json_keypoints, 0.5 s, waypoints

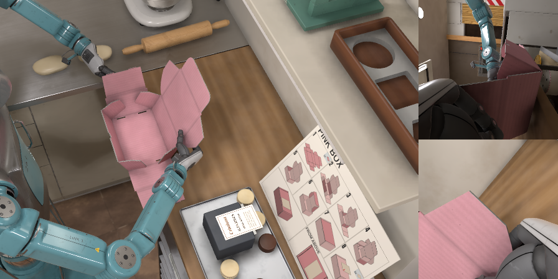R 581 7 1000, 9 100 0, 89 -8 -46, 0, tips 16 37 124, 21 49 125, 6 50 125. L 455 293 990, 69 -36 -63, 8 90 -44, 0, tips 12 -47 122, 21 -48 124, 4 -51 125. Base. Camera 242 -851 2353, 25 50 -83, 93 -37 6
{"right": {"points": [570.9, -112.3, 1000.0, 572.6, 8.1, 1004.2, 590.4, 6.5, 995.1], "thumb": [16.0, 37.4, 124.3], "index": [21.2, 49.0, 125.2], "middle": [6.0, 49.5, 125.2]}, "left": {"points": [372.8, 336.6, 1065.2, 456.2, 302.0, 985.5, 454.6, 284.0, 994.2], "thumb": [12.3, -47.2, 122.0], "index": [20.9, -47.6, 124.4], "middle": [4.3, -51.0, 124.9]}, "base": [0.0, 0.0, 0.000]}

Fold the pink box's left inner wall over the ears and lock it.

{"right": {"points": [540.5, -108.4, 1008.9, 541.0, 12.0, 1010.4, 560.7, 10.3, 1007.2], "thumb": [20.4, 66.2, 111.3], "index": [18.9, 29.2, 115.2], "middle": [4.8, 40.5, 119.1]}, "left": {"points": [394.3, 293.8, 1117.8, 460.8, 246.3, 1029.3, 459.3, 229.2, 1039.6], "thumb": [17.5, -65.9, 112.8], "index": [19.7, -33.4, 117.2], "middle": [4.9, -42.6, 120.2]}, "base": [0.6, -0.2, 0.000]}
